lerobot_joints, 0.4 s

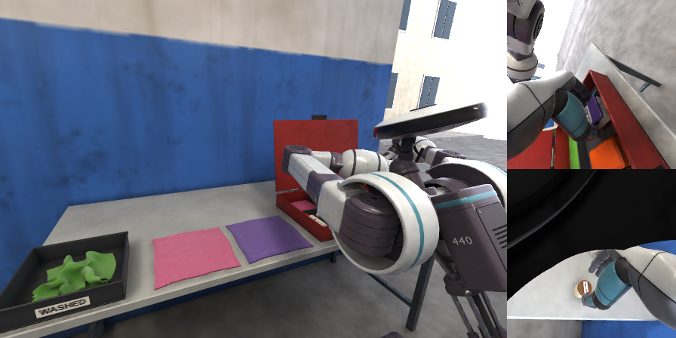R joints 127 61 -84 36 123 -97 -93, 765 -711 899, 0 1 -100, 31 95 0, 53, tips 21 21 153, 30 95 155, 6 95 155. L joints 131 -9 -93 114 48 -70 33, 453 -402 883, 50 0 -87, -1 100 0, 51, tips 21 -17 153, 30 -88 155, 6 -89 155. Torso joints 280. Base. Camera -252 677 1361, 87 -40 -28, -41 -91 2
{"right_j1.pos": 126.8, "right_j2.pos": 60.6, "right_j3.pos": -84.4, "right_j4.pos": 36.0, "right_j5.pos": 122.5, "right_j6.pos": -97.3, "right_j7.pos": -93.0, "right_grip.pos": 45, "right_thumb_x.pos": 21.2, "right_thumb_y.pos": 21.2, "right_thumb_z.pos": 153.4, "right_index_x.pos": 29.9, "right_index_y.pos": 94.8, "right_index_z.pos": 154.6, "right_middle_x.pos": 5.5, "right_middle_y.pos": 95.4, "right_middle_z.pos": 154.6, "left_j1.pos": 130.6, "left_j2.pos": -8.7, "left_j3.pos": -92.6, "left_j4.pos": 113.9, "left_j5.pos": 47.8, "left_j6.pos": -69.8, "left_j7.pos": 32.9, "left_grip.pos": 43, "left_thumb_x.pos": 21.5, "left_thumb_y.pos": -17.0, "left_thumb_z.pos": 153.4, "left_index_x.pos": 29.6, "left_index_y.pos": -88.3, "left_index_z.pos": 154.5, "left_middle_x.pos": 5.6, "left_middle_y.pos": -89.4, "left_middle_z.pos": 154.6, "t1.pos": 279.9, "forward.pos": 0.0, "left.pos": 0.0, "turn_left.pos": 0.0}

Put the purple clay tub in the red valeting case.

{"right_j1.pos": 125.8, "right_j2.pos": 61.2, "right_j3.pos": -84.2, "right_j4.pos": 37.2, "right_j5.pos": 122.3, "right_j6.pos": -96.2, "right_j7.pos": -93.1, "right_grip.pos": 49, "right_thumb_x.pos": 21.3, "right_thumb_y.pos": 18.5, "right_thumb_z.pos": 153.4, "right_index_x.pos": 29.8, "right_index_y.pos": 97.0, "right_index_z.pos": 154.5, "right_middle_x.pos": 5.6, "right_middle_y.pos": 97.6, "right_middle_z.pos": 154.6, "left_j1.pos": 130.2, "left_j2.pos": -8.6, "left_j3.pos": -92.7, "left_j4.pos": 113.7, "left_j5.pos": 47.8, "left_j6.pos": -69.5, "left_j7.pos": 32.9, "left_grip.pos": 31, "left_thumb_x.pos": 22.5, "left_thumb_y.pos": -31.9, "left_thumb_z.pos": 151.2, "left_index_x.pos": 29.4, "left_index_y.pos": -78.9, "left_index_z.pos": 152.6, "left_middle_x.pos": 5.8, "left_middle_y.pos": -84.0, "left_middle_z.pos": 152.4, "t1.pos": 279.9, "forward.pos": 0.0, "left.pos": -0.2, "turn_left.pos": 0.0}
